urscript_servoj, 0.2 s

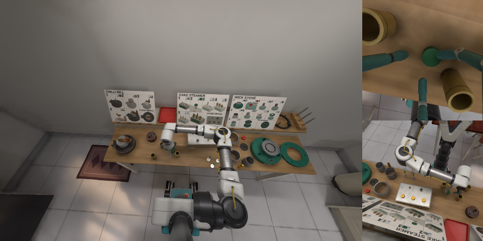R joints 82 10 -96 93 -101 83 11, 411 115 41, 0 0 -100, -28 -96 0, 52, tips 0 -33 200, 28 16 199, -28 16 199. Torso joints 363. Base. Camera 74 0 1075, 54 3 -84, 5 -100 0
servoj([1.4260, 0.1754, -1.6706, 1.6306, -1.7598, 1.4535, 0.1913])
rq_move(179)
set_thumb([0.000, -0.033, 0.200])
set_index([0.028, 0.016, 0.199])
set_middle([-0.028, 0.016, 0.199])
set_torso([0.363])
set_base([0.000, 0.000, 0.0000])

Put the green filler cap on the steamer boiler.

servoj([1.4180, 0.2041, -1.6628, 1.6356, -1.7660, 1.4553, 0.3242])
set_base([0.000, 0.000, 0.0002])
